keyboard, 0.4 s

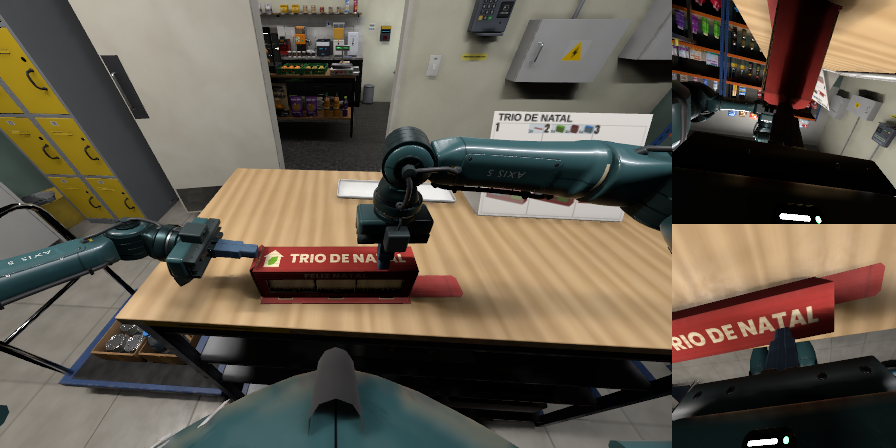R 89 332 271, 0 100 1, 100 0 1, 0. L -164 324 291, 99 17 1, -1 -1 100, 0. Base. Head 0 41. Camera 445, 0 66 75, 100 0 0

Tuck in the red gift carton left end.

L> a11 f3
